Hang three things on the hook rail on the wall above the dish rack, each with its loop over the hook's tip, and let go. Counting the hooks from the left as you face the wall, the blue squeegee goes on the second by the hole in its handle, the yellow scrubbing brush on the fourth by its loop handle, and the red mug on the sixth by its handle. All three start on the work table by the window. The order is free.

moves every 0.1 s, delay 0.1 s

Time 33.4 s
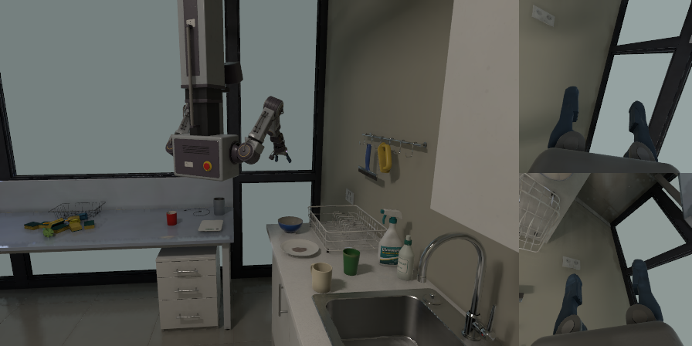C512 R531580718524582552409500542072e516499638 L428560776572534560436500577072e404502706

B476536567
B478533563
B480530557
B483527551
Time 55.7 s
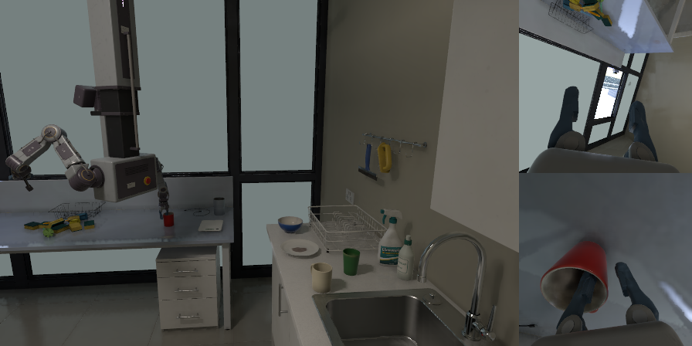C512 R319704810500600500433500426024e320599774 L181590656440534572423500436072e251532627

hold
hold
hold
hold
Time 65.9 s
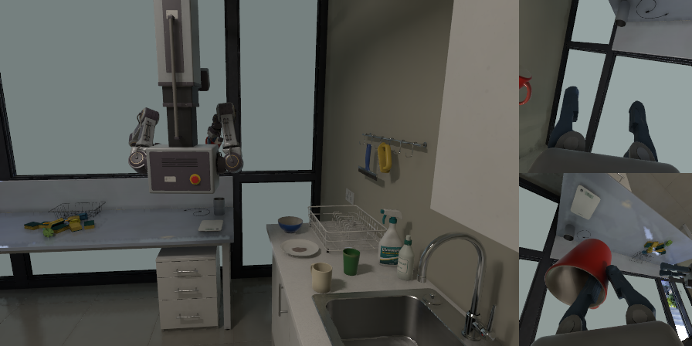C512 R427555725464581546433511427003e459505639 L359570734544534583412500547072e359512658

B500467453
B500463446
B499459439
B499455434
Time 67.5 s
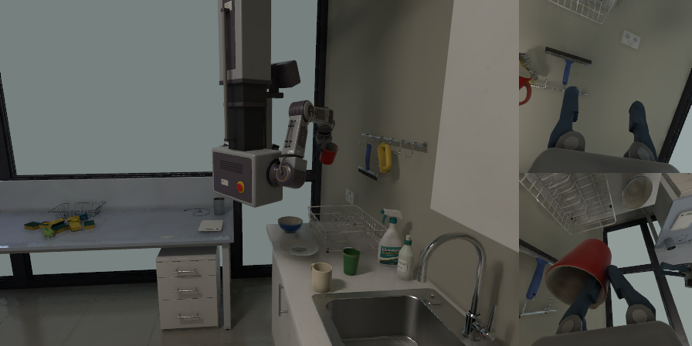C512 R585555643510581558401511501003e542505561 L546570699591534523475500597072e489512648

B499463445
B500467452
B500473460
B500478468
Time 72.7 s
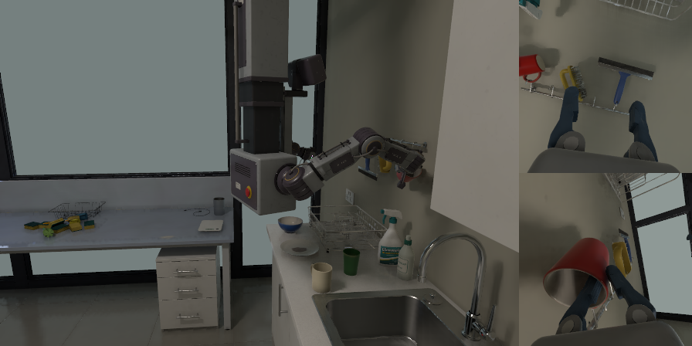C512 R653567579523537590403503524003e589529505 L589570661594534500500500600072e522512625

hold
hold
hold
hold
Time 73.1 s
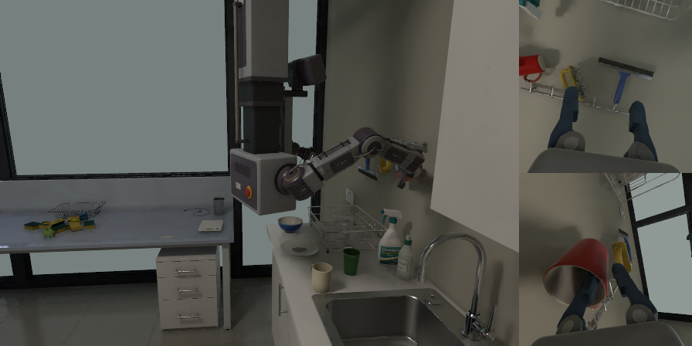C512 R653567579523537590403503524024e589529506 L589570661594534500500500600072e522512625

hold
hold
R500499497
R498496491
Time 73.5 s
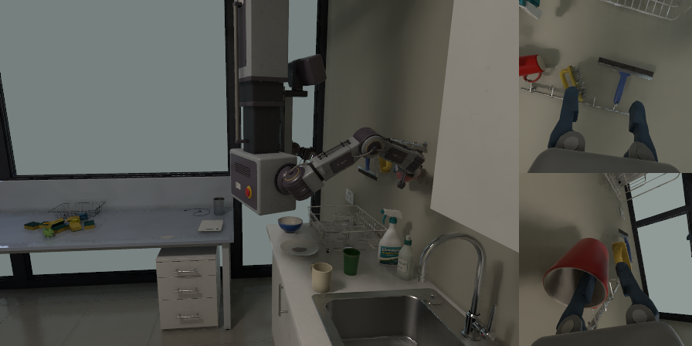C512 R653567579523537590403503524030e589529506 L589570661594534500500500600072e522512625

R495493482
R491490474
R479488470500500500540
R460489471500499500540
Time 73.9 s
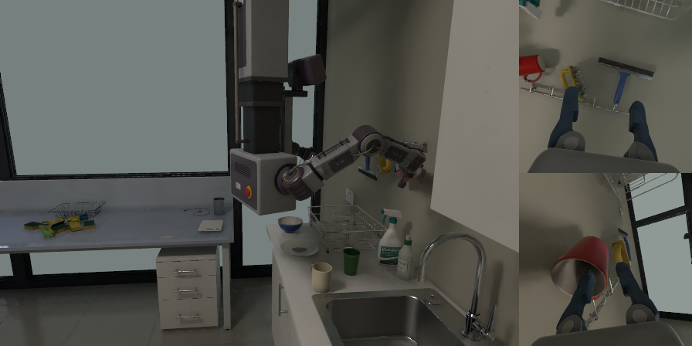C512 R651565574524537590403503524030e587526502 L589570661594534500500500600072e522512625

R449491475500499500540
R450494481500499500538
R463497488
R479499494
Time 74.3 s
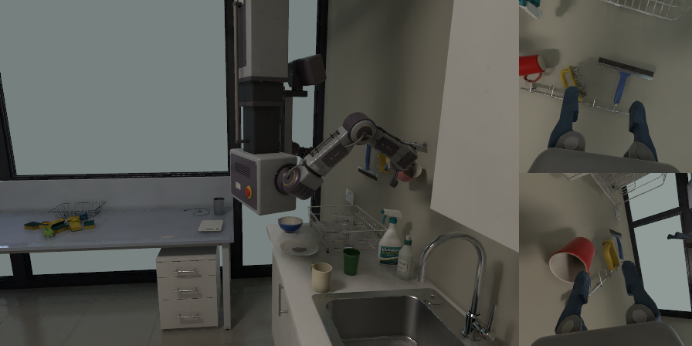C512 R637562565524537590403504524050e576516495 L589570661594534499500500600072e522512625

hold
hold
hold
hold
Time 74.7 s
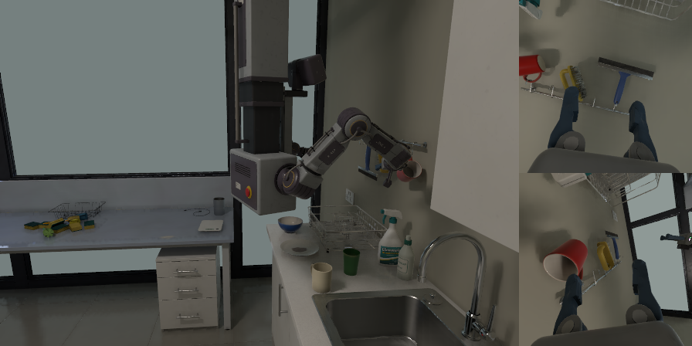C512 R632562564523537590403504524072e572513493 L589570661594534500500500600072e522512625

hold
hold
hold
hold
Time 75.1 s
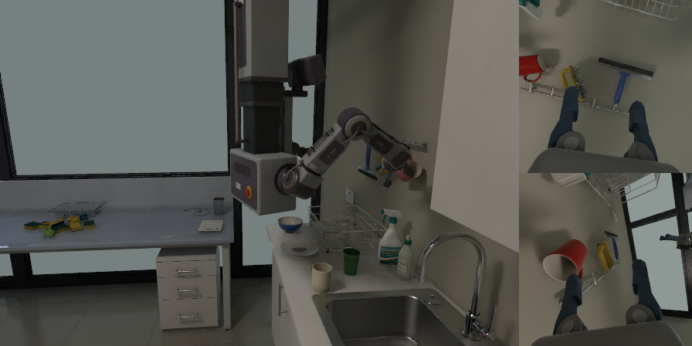C512 R632562564523537590403503523072e572513493 L589570661594534500500500600072e522512625

hold
hold
hold
hold
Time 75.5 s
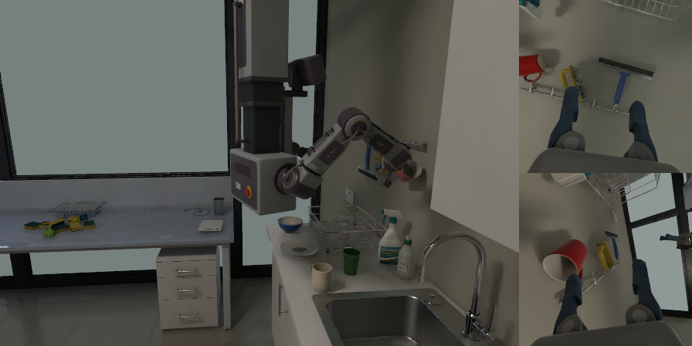C512 R632562564523537590403503523072e572513493 L589570661594534500500500600072e522512625

done
